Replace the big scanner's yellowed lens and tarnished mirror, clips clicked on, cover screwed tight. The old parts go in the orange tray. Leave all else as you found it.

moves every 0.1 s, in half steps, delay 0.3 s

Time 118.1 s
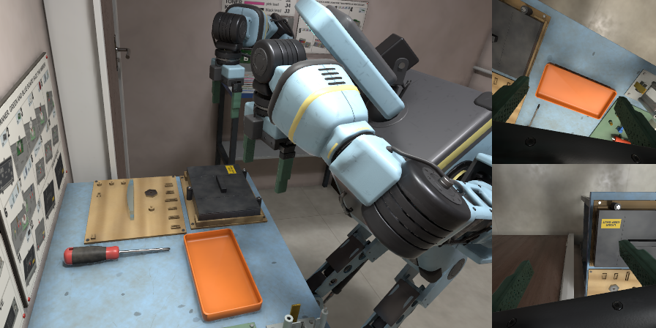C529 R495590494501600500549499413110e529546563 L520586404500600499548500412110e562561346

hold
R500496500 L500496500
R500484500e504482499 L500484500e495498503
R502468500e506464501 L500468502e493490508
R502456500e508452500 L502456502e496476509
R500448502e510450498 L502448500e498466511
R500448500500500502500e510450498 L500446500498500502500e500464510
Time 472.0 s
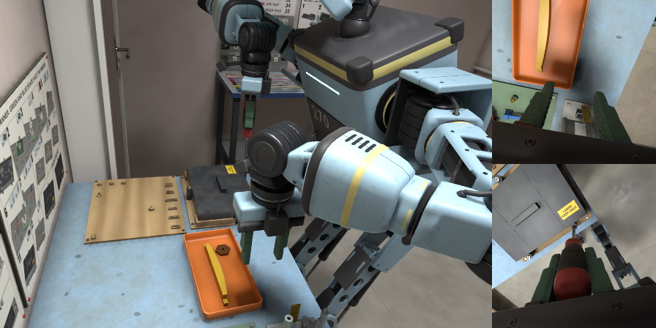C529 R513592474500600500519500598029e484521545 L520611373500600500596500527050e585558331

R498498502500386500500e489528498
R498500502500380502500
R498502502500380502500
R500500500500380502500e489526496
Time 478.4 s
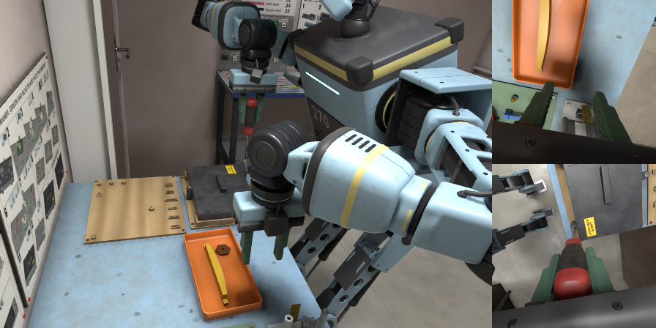C529 R513590474500600501408500461029e479535544 L520611373500600500596500527050e585558331

R500502500500384502500
R500500500500380502500
R500498498500382500500e495522497
R500500500500380500500
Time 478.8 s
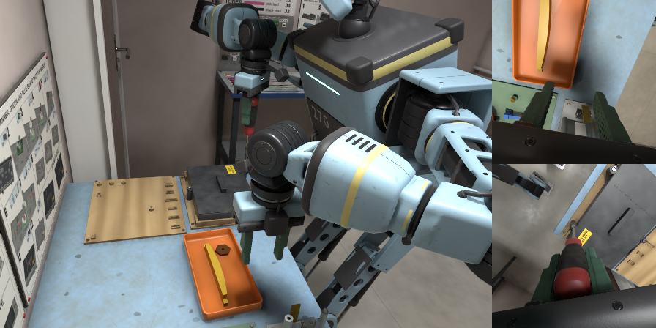C529 R513590474500600501467500406029e478538543 L520611373499600500596500527050e585558331

R502500500500378502500
R502506500500380502500e496524493
R500514500500378502500
R500516500500406500500
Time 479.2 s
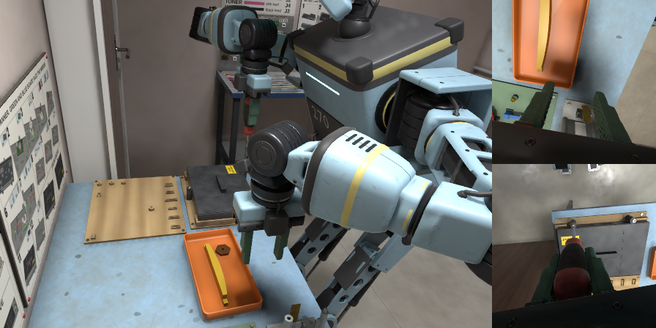C529 R513589474499600500552500415029e477543542 L520611373499600500596501527050e585558331

R500510500500452500500
hold
hold
R500506500500550500500e501488504
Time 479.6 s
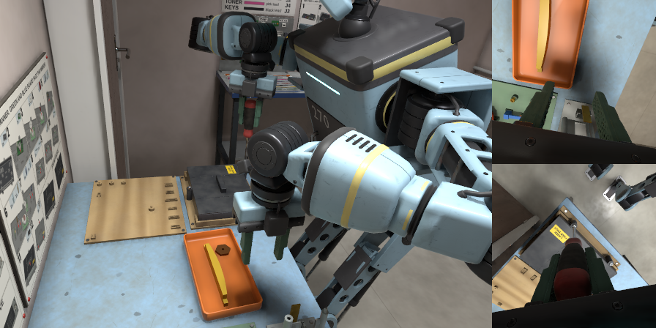C529 R513592474500600499598500481030e476549541 L520611373499600500596500527050e585558331

R500506500500600500500
R500506500500622500500
R500506500500624498500e503478505
R498506500500622498500
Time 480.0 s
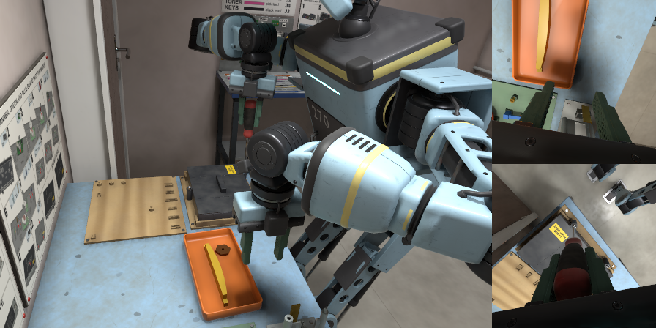C529 R513592474499600499596500473029e476549541 L520611373500600500596500527050e585558331

R500506500500624498500
R500506500498624498500
R500506500498624498500e506478507
R500506500498622498500
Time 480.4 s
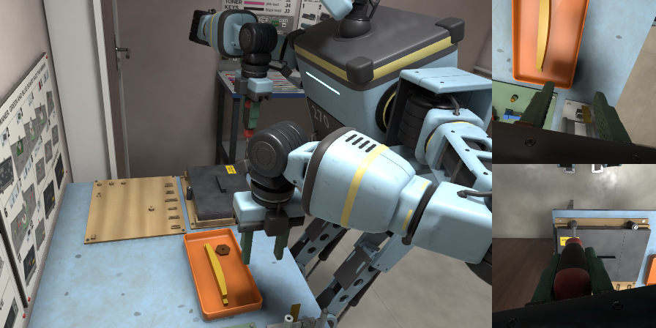C529 R513592474499600501540501408029e476544542 L520611373499600500596500527050e585558331

R500504500498622498500
R500504498498624500500e506476507
R502504498498624500500
R502504498498624500500
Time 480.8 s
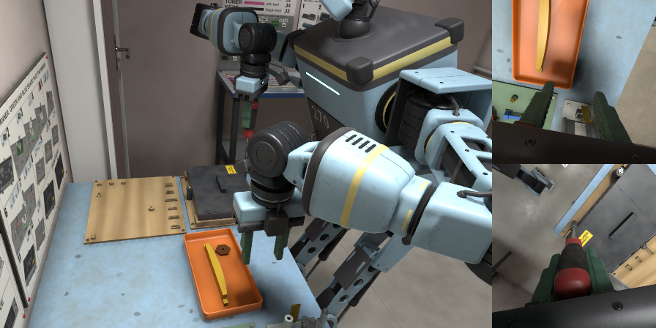C529 R513592474500600501454501411029e477539543 L520611373500600500596500527050e585558331

R500504498498622500500e506478507
R500504498498624498500
R500504498498624500500e509470506
R502504498498624500500
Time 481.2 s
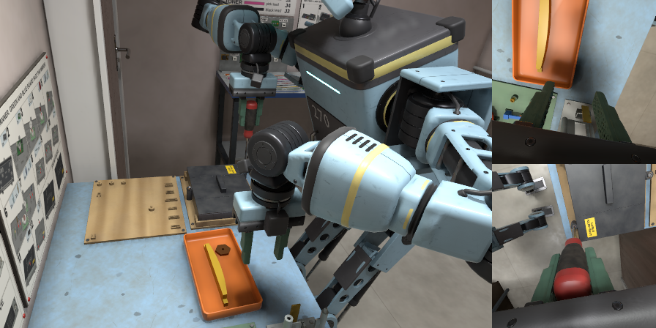C529 R513592474500600502402500480029e479535543 L520611373500600500596500527050e585558331

R502504498498622500500
R500504498498622498500e511472506
R500504498498622498500
R501504496498624498500
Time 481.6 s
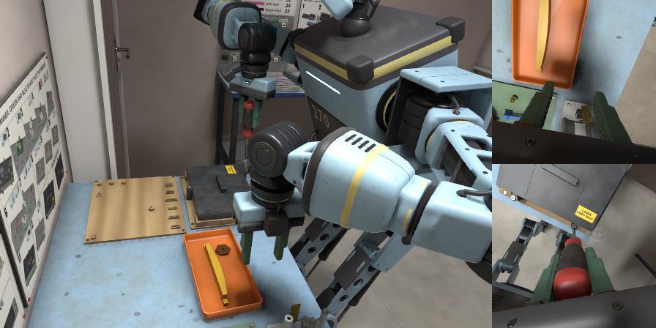C529 R513592474501600501424500565029e480529544 L520611373500600500596500527050e585558331

R501502496498614500500e514468499
R500494498498572498500
R500486498498522498500
R500486498498458500500
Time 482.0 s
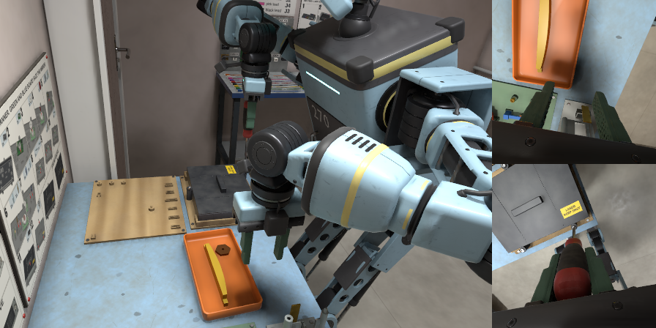C529 R513592474500600500503500600029e483523544 L520611373499600500596500527050e585558331

R500494500500406502500
R500498502500384502500e488526501
R498500502500380500500
R498500502500380500500
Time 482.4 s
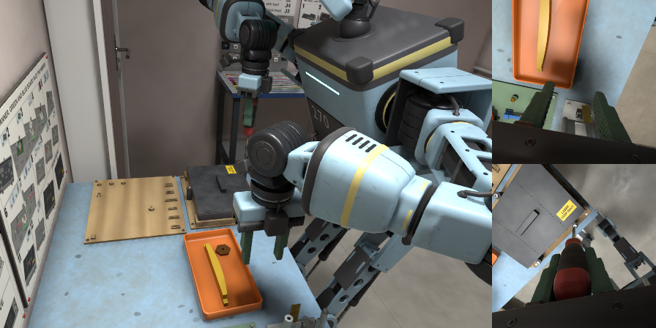C529 R513590474500600499520500598029e484521545 L520611373499600500596500527050e585558331

R500500500500380502500e489528494
R500500500500380502500
R500500500500380502500
R498500500500380500500e491526498
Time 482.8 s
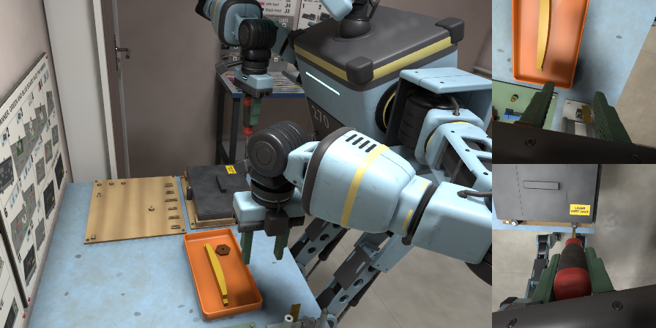C529 R513590474501600500438501578029e481527545 L520611373499600500596500527050e585558331

R498500500500380500500
R498500498500380500500
R500502498500380502500e492524493
R500500500500380502500
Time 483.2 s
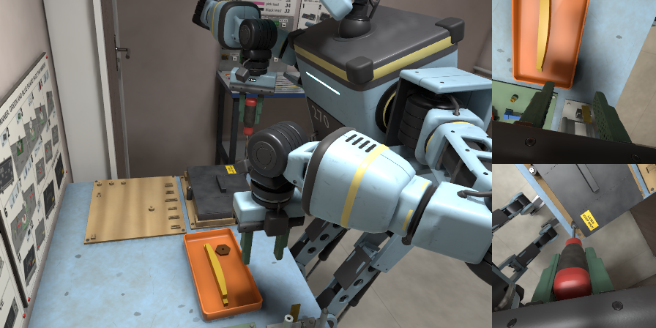C529 R513590474500600501400500500029e479533544 L520611373499600500596500527050e585558331

R500500500500378502500
R500500500500380500500e495522497
R500500500500378500500
R500500500500378500500
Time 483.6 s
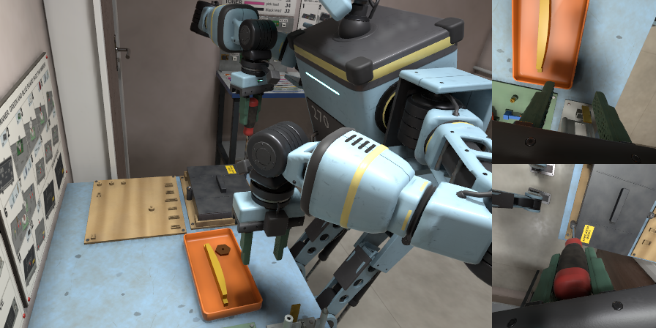C529 R513590474499600501437500422029e477539543 L520611373500600500596500527050e585558331

R500500500500380502500e497522495
R500500498500380502500
R502502500500380502500
R502512500500380500500e497528495
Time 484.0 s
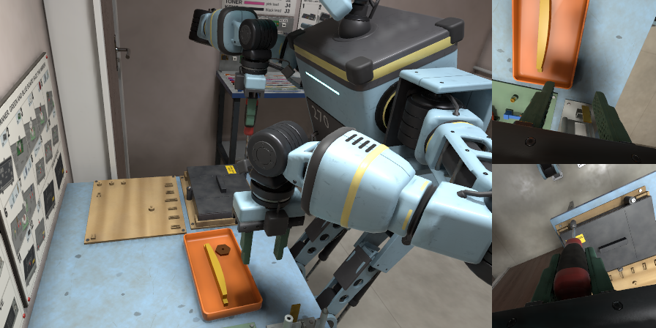C529 R513590474500600500521500402029e476545542 L520611373499600500596500527050e585558331

R500518500500386502500e497526496
R500514500500428500500e500518498
R500506500500474500500
hold
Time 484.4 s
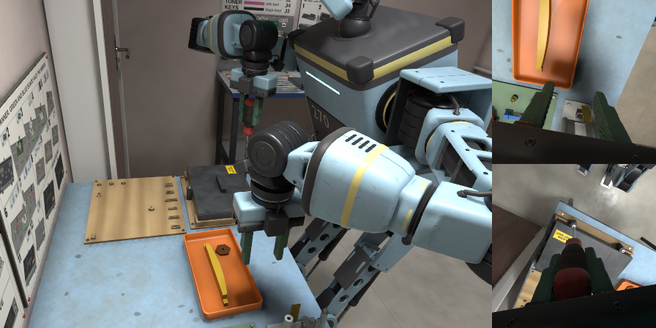C529 R513591474499600499589500455029e476550541 L520611373500600500596500527050e585558331

hold
R500506500500550500500
R500506500500598500500
R500506500500618500500
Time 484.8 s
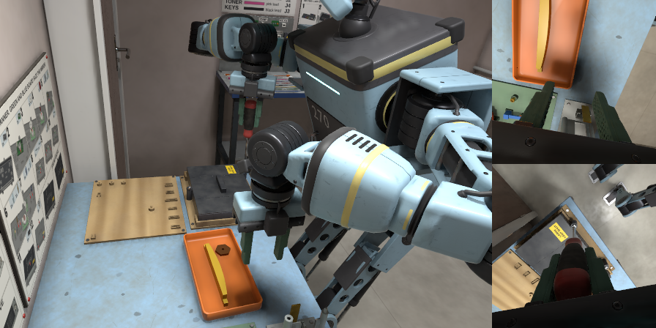C529 R513592474499600499599500486029e476552540 L520611373499600500596500527050e585558331

R500506500500620498500e502480508
R498506500500622498500
R500506500500620498500
R500506500498622500500
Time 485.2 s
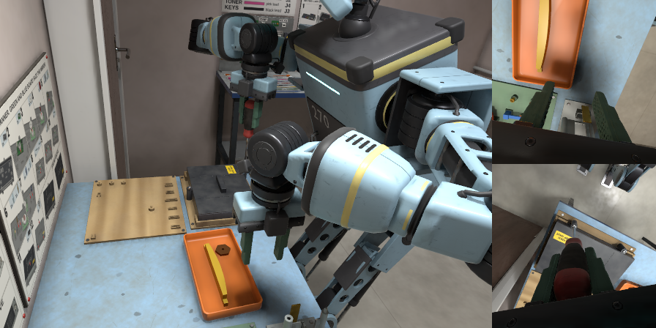C529 R513592474499600500577501436029e476550540 L520611373500600500596500527050e585558331

R500506500498620500500e504478507
R500506500498622498500
R500506500498620498500
R500506498498620498500e504480509
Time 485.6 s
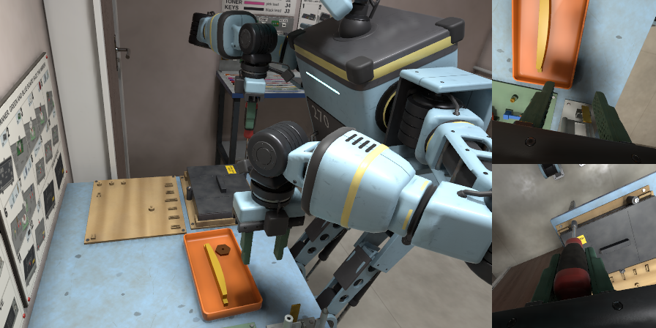C529 R513592474499600501499501400029e476545541 L520611373500600500596500527050e585558331

R500504498498622500500
R500504498498622500500
R500504500498622500500
R500504500498622500500e508474507
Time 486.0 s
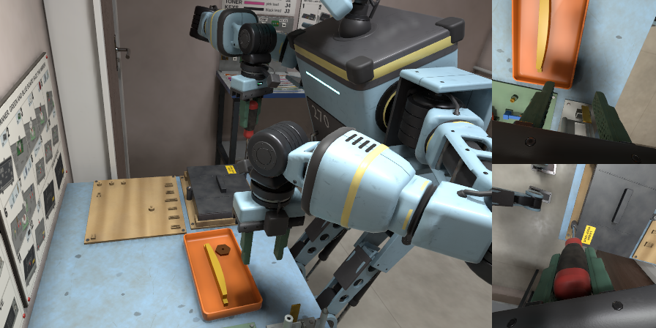C529 R513592474500600502423501436029e477540542 L520611373500600500596500527050e585558331

R500504498498622500500
R500504498500620500500
R500504498500620500500e507474505
R500504498498622500500
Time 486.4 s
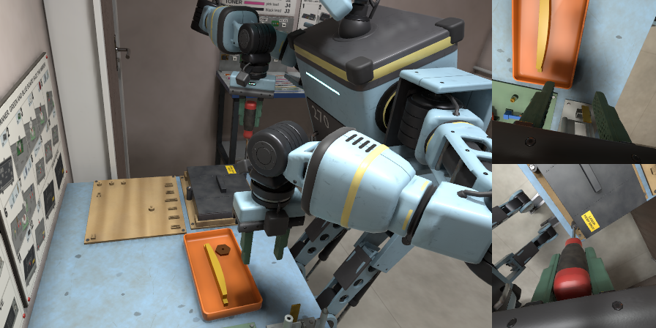C529 R513592474501600501402501519029e478536544 L520611373499600500596500527050e585558331

R500504498498622500500
R500504498498622498500e511474504
R500504498498622498500
R501504496498620500500
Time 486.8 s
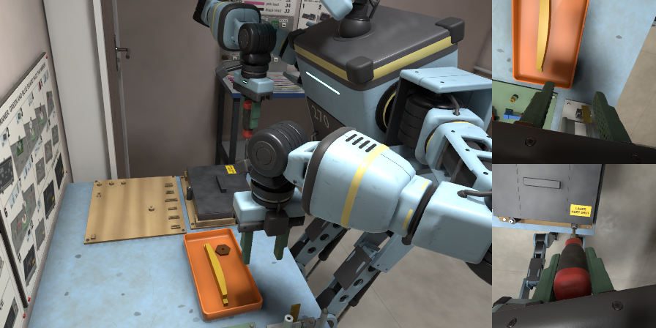C529 R513592474501600501452500588029e480530544 L520611373499600500596500527050e585558331

R501504496498614500500
R499504496498574498500e509480502
R498504498498530498500
hold
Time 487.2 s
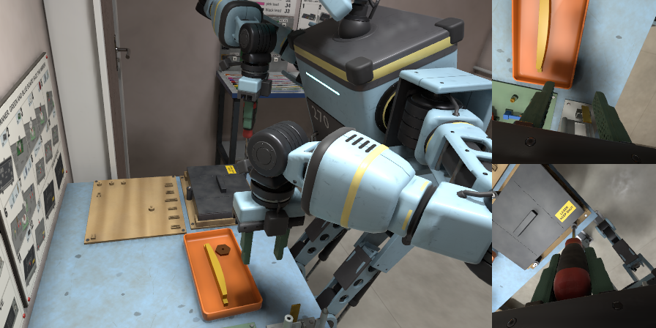C529 R513592474500600500536500593029e482525544 L520611373500600500596500527050e585558331

hold
R500494498
R500484498498496500500
R500484498498454500500
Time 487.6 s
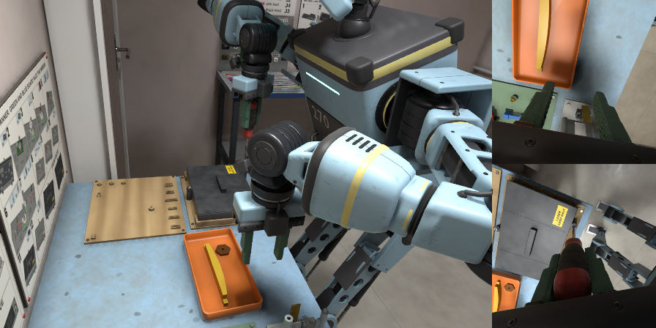C529 R513592474500600500563500577029e483522544 L520611373499600500596500527050e585558331

R500490500498408500500
R500500502500384500500
R500500502500380502500e489528496
R500500502500380502500
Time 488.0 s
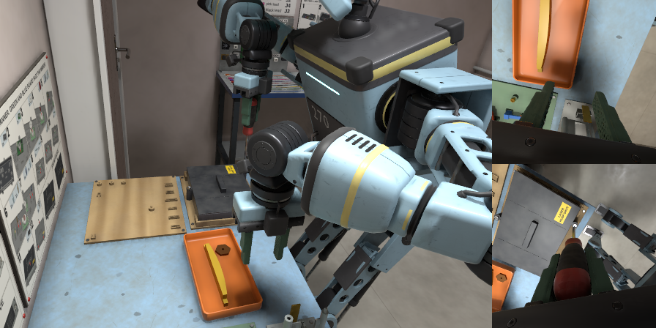C529 R513590474500600499544500590029e483522545 L520611373499600500596500527050e585558331

R500500502500380502500e491526496
R498500500500380500500
R498500500500380500500e489528498
R498502500500380502500
